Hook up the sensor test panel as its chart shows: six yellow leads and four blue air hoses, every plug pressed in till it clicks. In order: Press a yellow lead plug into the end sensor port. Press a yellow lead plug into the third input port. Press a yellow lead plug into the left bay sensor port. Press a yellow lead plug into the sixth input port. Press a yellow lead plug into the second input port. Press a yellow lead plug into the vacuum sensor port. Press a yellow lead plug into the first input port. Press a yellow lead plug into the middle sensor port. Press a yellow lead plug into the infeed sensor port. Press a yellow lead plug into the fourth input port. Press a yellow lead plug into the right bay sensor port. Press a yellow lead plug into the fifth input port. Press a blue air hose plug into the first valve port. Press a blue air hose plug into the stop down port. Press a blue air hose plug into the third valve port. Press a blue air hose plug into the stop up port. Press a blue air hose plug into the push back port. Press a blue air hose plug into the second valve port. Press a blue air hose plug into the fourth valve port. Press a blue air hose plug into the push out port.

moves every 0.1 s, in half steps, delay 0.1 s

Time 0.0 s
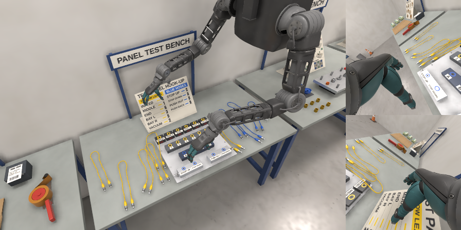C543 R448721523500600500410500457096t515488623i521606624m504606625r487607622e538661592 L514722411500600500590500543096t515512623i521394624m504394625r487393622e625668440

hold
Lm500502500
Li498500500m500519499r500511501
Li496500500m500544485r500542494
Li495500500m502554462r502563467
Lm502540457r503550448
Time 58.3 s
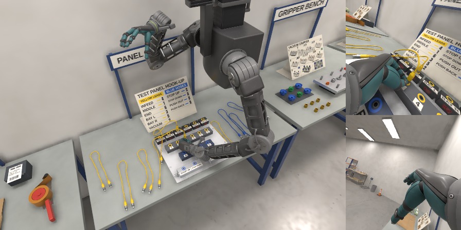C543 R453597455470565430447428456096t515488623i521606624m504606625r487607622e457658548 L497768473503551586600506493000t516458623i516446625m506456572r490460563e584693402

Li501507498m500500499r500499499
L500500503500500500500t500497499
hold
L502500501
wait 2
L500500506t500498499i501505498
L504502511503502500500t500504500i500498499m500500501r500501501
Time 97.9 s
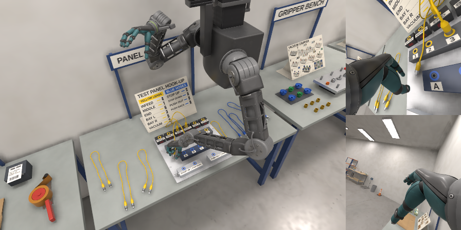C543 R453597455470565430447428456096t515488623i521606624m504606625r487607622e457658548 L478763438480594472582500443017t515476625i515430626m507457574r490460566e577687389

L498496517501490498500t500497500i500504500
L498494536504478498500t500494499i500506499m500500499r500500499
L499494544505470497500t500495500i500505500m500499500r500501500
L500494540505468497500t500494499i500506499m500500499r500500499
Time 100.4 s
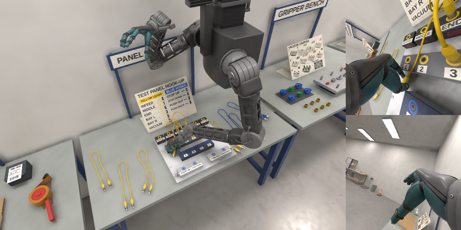C543 R453597455470565430447428456096t515488623i521606624m504606625r487607622e457658548 L478773451491595470596500472008t515470624i515437625m507457575r490460566e579698414

L502500501t500496500i500503500
L502498501i500504500
Lt500496500i501504500
L500500500t500496499i501503499m500500499
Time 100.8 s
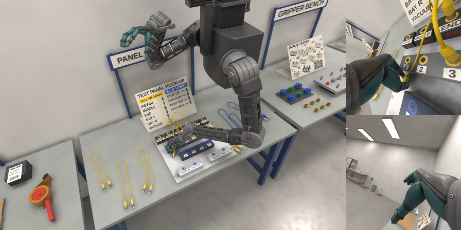C543 R453597455470565430447428456096t515488623i521606624m504606625r487607622e457658548 L478773451491595471596500472004t515467624i515440625m507457575r490460566e579698414

Lt501490497i502509497m500500497r500500498
Lt501484494i502515494r500500497
Li502515494m500500497r500500497
Lt501484495i502516494m500500497r500500497
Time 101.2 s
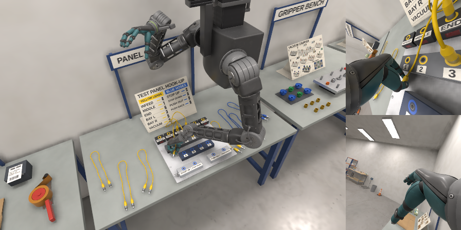C543 R453597455470565430447428456096t515488623i521606624m504606625r487607622e457658548 L478773451491595470596500472001t516465624i516441625m507457572r490460563e579698414

Lt501483494i503517493m500500497r500500497
L500482500t502479492i504520492m500500497
L499458502i504521492m500500497r500499497e500496482
L505432504507502498500i503521491m500500497
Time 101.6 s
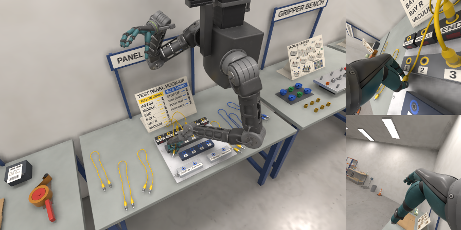C543 R453597455470565430447428456096t515488623i521606624m504606625r487607622e457658548 L478770451491595471596500472001t515465624i518441625m507456568r490460560e580698413

L513412509517506493500m500500497r500499497
L522404514525508490500
L525402520530508489500t505479492m500499497r500499498
L534412525535510488500
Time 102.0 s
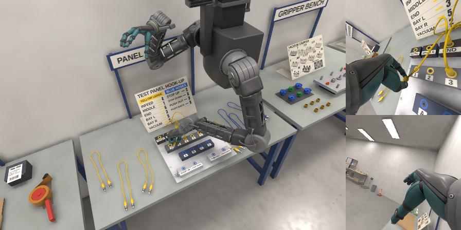C543 R453597455470565430447428456096t515488623i521606624m504606625r487607622e457658548 L481751454495599484595500468000t514464624i521442625m507456565r490458557e581695405

L543426530533510486500t506479492r500499499
L534452522522506490500
L515482510510502495500
Lt507479492
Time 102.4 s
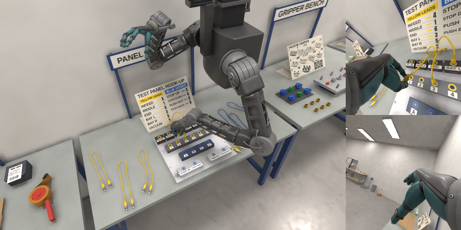C543 R453597455470565430447428456096t515488623i521606624m504606625r487607622e457658548 L489738460501600503593500463001t515464624i521442625m507455563r490457556e584690396

hold
hold
hold
L503498503504502498500
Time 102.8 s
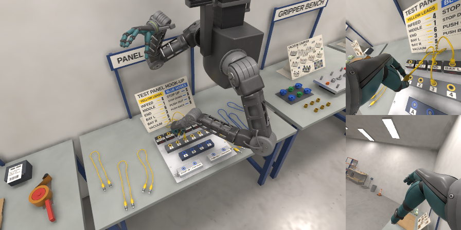C543 R453597455470565430447428456096t515488623i521606624m504606625r487607622e457658548 L489738460502600504593500463001t517465624i521442625m507455563r490457556e584690396

L525486517515504495500
L548476534528508490500
L565480544534510485500
L568490546534510482500
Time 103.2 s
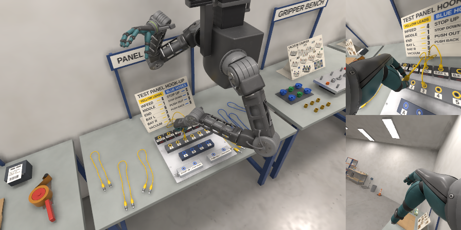C543 R453597455470565430447428456096t515488623i521606624m504606625r487607622e457658548 L496735466508598518591500459001t518465624i520442625m507455563r490457556e586687393

L570498548534510482500
L569502549533510484500t504478491i499521490
L570504548533510484500
L571504549533510481500i498522489
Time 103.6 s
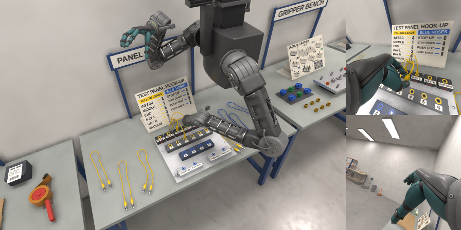C543 R453597455470565430447428456096t515488623i521606624m504606625r487607622e457658548 L513734479523588542587500451001t519465624i527443625m507455563r490457556e591681388

L575510554533510481500t504478491i493523489
L575522560533510481500t507479491i497522489
L565548554530510481500t503478491i503518493
L547572538526508483500t498479492
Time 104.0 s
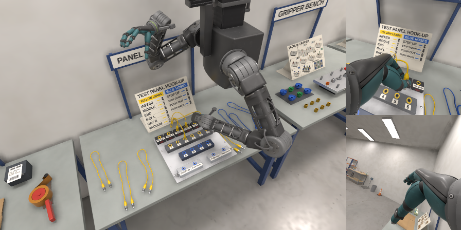C543 R453597455470565430447428456096t515488623i521606624m504606625r487607622e457658548 L528737490537573557584500446000t525464624i516442625m507455563r490457556e592680387

L527584521515506489500
L515582508t495482493i504520492
L509570502
L503556500t494482493i504521491
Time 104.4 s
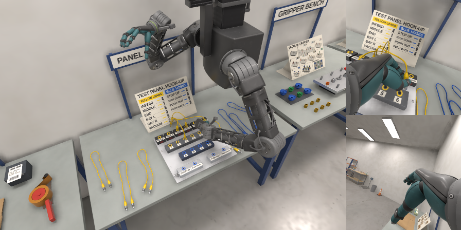C543 R453597455470565430447428456096t515488623i521606624m504606625r487607622e457658548 L534754494544565562582500443000t525463623i517441625m507455563r490457556e588685390

L500534500500500500500
L500516500i501523490
L500506500
hold
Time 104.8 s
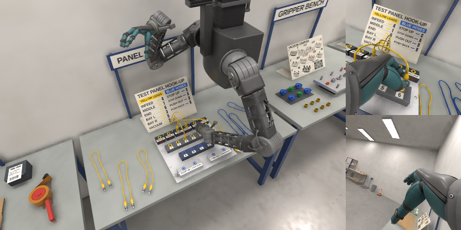C543 R453597455470565430447428456096t515488623i521606624m504606625r487607622e457658548 L534761494544565562582500443001t520464624i516441625m507455563r490457556e587687393

Li504521491
hold
hold
hold
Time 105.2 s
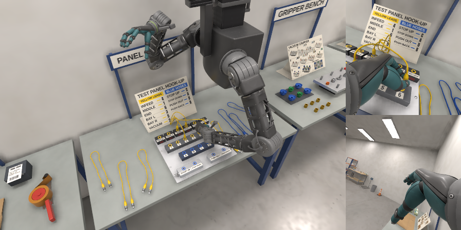C543 R453597455470565430447428456096t515488623i521606624m504606625r487607622e457658548 L534761494544565562582500443001t520464624i516441625m507455563r490457556e587687393

Lt498481492i504522490
hold
L501498498502500504500
L503498497504500517500
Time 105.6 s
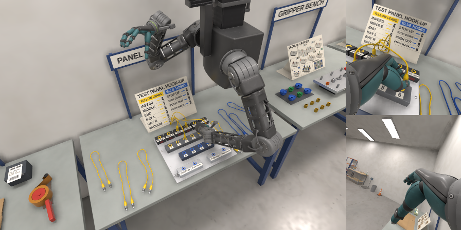C543 R453597455470565430447428456096t515488623i521606624m504606625r487607622e457658548 L534761494543565562582500443001t520465624i516441625m507455563r490457556e587687393

L504496495507500525500t497480492i504521491
L507496495508500528500
L504498495506500524500
hold
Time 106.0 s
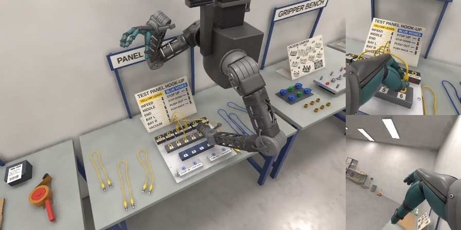C543 R453597455470565430447428456096t515488623i521606624m504606625r487607622e457658548 L534760493532569565581517443001t518465624i517441625m507455563r490457556e590686393

L500502500502500504500
hold
hold
hold
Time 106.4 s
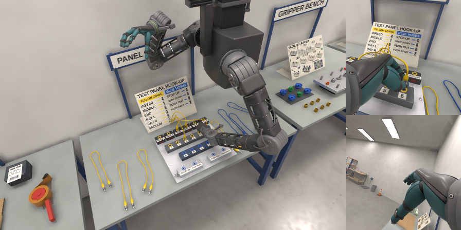C543 R453597455470565430447428456096t515488623i521606624m504606625r487607622e457658548 L534760493529569566580520443001t517464624i517441625m507455563r490457556e592685394

L499500502495500493500
L499500504491500486500
L497498503488500484500
L500498503488500484500
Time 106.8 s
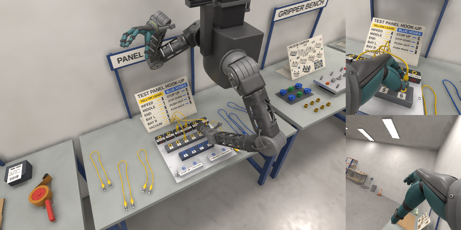C543 R453597455470565430447428456096t515488623i521606624m504606625r487607622e457658548 L534760494535570562581511443001t517464624i517441625m507455563r490457556e589686392

L500502503
L499504502498500496500
hold
hold
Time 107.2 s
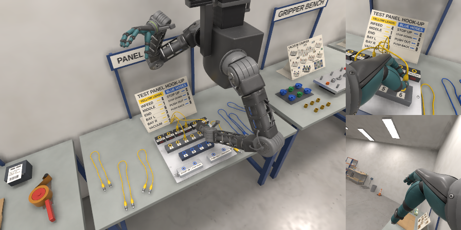C543 R453597455470565430447428456096t515488623i521606624m504606625r487607622e457658548 L534761494538570560582505442001t517464624i517441625m507455563r490457556e588686392

hold
L502502501494500500500
L500504500490500499500
L500506500491500498500
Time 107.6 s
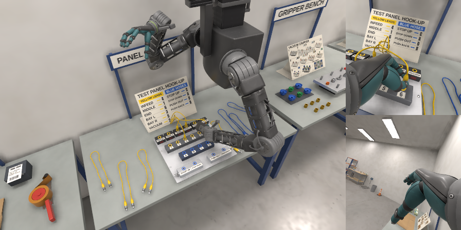C543 R453597455470565430447428456096t515488623i521606624m504606625r487607622e457658548 L534761494538572558582503442001t517464624i517441625m507455563r490457556e588686392

L500508500
L502512501
L501514498
L500514497
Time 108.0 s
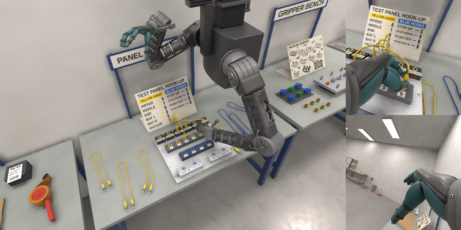C543 R453597455470565430447428456096t515488623i521606624m504606625r487607622e457658548 L534762494539573556582501442001t518464624i517441625m507455563r490457556e588687393

L503512497t498481493
hold
L504504498
hold
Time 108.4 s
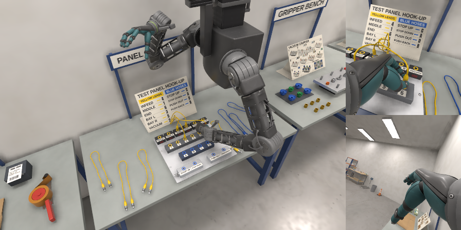C543 R453597455470565430447428456096t515488623i521606624m504606625r487607622e457658548 L534764494539573556582501442001t517464624i517441625m507455563r490457556e587687394

L503500497
L503492500
L503486500
L500482500
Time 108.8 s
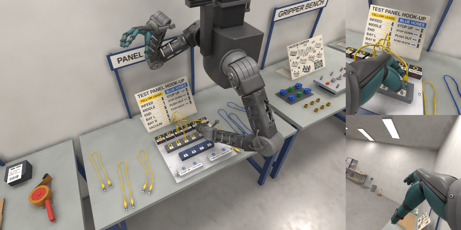C543 R453597455470565430447428456096t515488623i521606624m504606625r487607622e457658548 L534763494539573556582501442001t515465624i517441625m507455563r490457556e588687393

L500486500
L500492500
hold
hold
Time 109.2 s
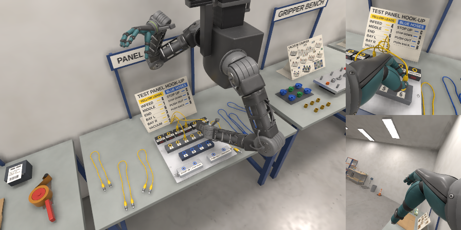C543 R453597455470565430447428456096t515488623i521606624m504606625r487607622e457658548 L534760494539573556582501442001t515465624i517441625m507455563r490457556e588686392

hold
Lt503481493i503522490
hold
L500504503493500499500
L500508503487500497500
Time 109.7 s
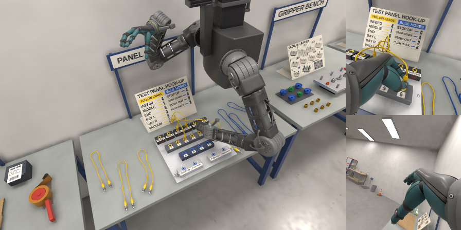C543 R453597455470565430447428456096t515488623i521606624m504606625r487607622e457658548 L534760494539573556582501442001t516465624i516441625m507455563r490457556e588686392

L500508503490500496500
L499510502
L500512500
L503514500
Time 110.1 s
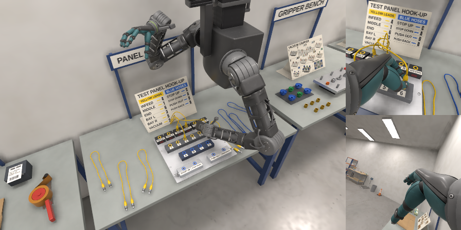C543 R453597455470565430447428456096t515488623i521606624m504606625r487607622e457658548 L534762494540576551582496442001t517465624i516442625m507455563r490457556e589687395

L504514498
Lt497480493
hold
hold
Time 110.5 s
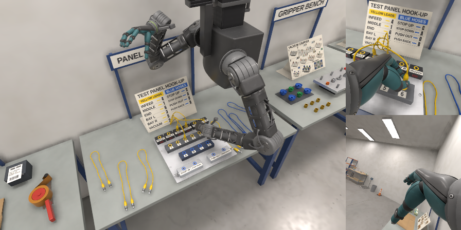C543 R453597455470565430447428456096t515488623i521606624m504606625r487607622e457658548 L533763494540576552582496443001t520465624i516442625m507455563r490457556e589688395

L507502498
L505494497
L505490497
L503488500
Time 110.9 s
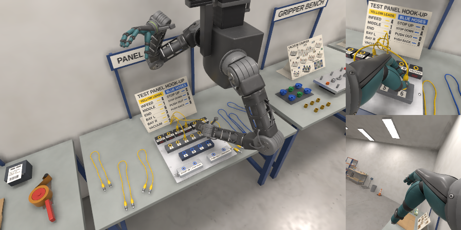C543 R453598455470565430447428456096t515488623i521606624m504606625r487607622e457658548 L534762494540576551582495442002t517465624i516442625m507455563r490457556e590687395

L500490500
hold
hold
hold
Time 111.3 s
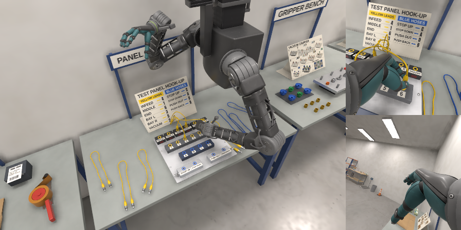C543 R453597455470565430447428456096t515488623i521606624m504606625r487607622e457658548 L534760494540576551582495442002t516465624i516442625m507455563r490457556e590687395

hold
hold
L502502501509500505500
L503504500516500509500
L503508497510500506500
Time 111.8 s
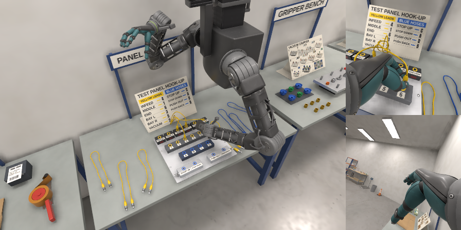C543 R453597455470565430447428456096t515488623i521606624m504606625r487607622e457658548 L534760494539575554582500442002t516465624i516442625m507455563r490457556e589687394

L500508500
L502512504
L502514501
L501510498
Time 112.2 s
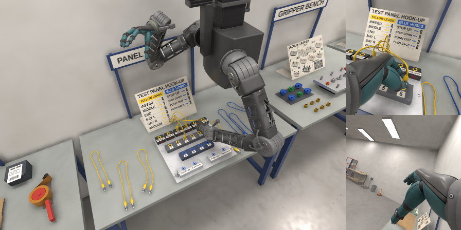C543 R453597455470565430447428456096t515488623i521606624m504606625r487607622e457658548 L534762494537574557582503442002t516465624i516442625m507455563r490457556e587686392

hold
hold
hold
L500502500t500475489i504525488
L500504500500500497500t501468485i506531483
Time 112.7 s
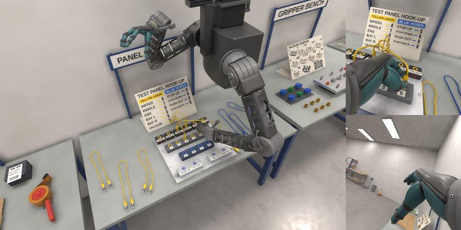C543 R453597455470565430447428456096t515488623i521606624m504606625r487607622e457658548 L534763494537574557582503442002t516465624i516442625m507455563r490457556e587687393

L500504500t502467484i506532482
L500504500502500501500i505533481
L503508497503500505500
L504512495503500508500
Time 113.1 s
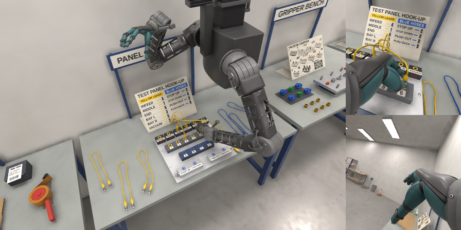C543 R453597455470565430447428456096t515488623i521606624m504606625r487607622e457658548 L534764494537573557582504442001t516464624i516442625m507455563r490457556e587687392

L507516492505500510500
L508522491506500508500
L507526492503500505500
L505526494
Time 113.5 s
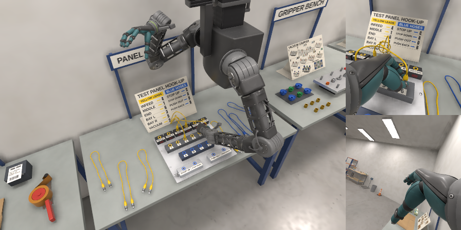C543 R453597455470565430447428456096t515488623i521606624m504606625r487607622e457658548 L534765493533572560581510443000t517464624i517441625m507455563r490457556e587686392

L507524492497502503500t502467483i506533482
L507520495497502500500
L504510501492500493500e482502493
L500502506489500488500e471500485
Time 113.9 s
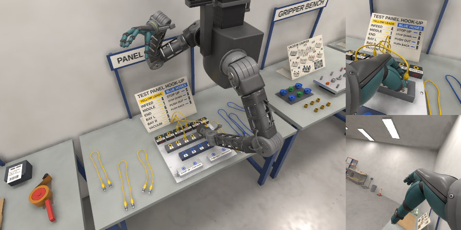C543 R453597455470565430447428456096t515488623i521606624m504606625r487607622e457658548 L534766493533572561581512443000t520462623i516440625m507455563r490457556e587687393

L500502506
hold
hold
L502500501500500500500
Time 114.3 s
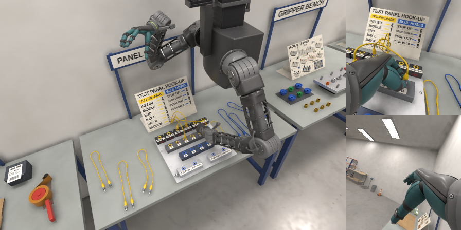C543 R453597455470565430447428456096t515488623i521606624m504606625r487607622e457658548 L534766493536573558581506442000t519463623i516440625m507455563r490457556e583687390

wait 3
L500500500
hold
hold
Lt503468484i507534482
Lt502470485i506532483
L502502501t501485494i503517494
L502504501498500499500t499500500i499500500
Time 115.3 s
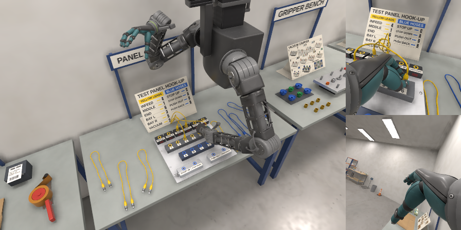C543 R453597455470565430447428456096t515488623i521606624m504606625r487607622e457658548 L534766493536573558581506442000t519463623i516440625m507455563r490457556e583686390

L502504501t499502500i499498500
Lt500504500i500496500
L502504501t499508500i500493500m500500502r500501503
Lt498509501i500493500m500500504r500502506
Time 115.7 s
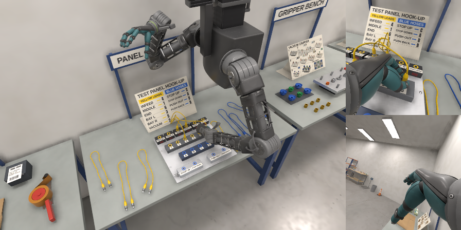C543 R453597455470565430447428456096t515488623i521606624m504606625r487607622e457658548 L535766494537573558581505442008t518468624i515435625m507455563r490458556e583687391

Lt497506501i499497500m500503506r500503507
Lm500501508r500501506
L494490492i500502500m500500503r500500504
L486472480m499500502r500500503
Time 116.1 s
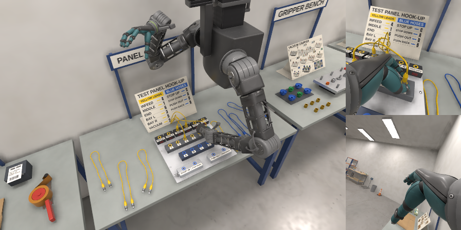C543 R453597455470565430447428456096t515488623i521606624m504606625r487607622e457658548 L534766493537573558581505442015t515474625i515432626m507457571r490460564e583686390

L475454465496500502500i500501500m499500502
L469438457495498503500r500500501
L464426456489498506500m500500502
L462418456484498510500m500499502
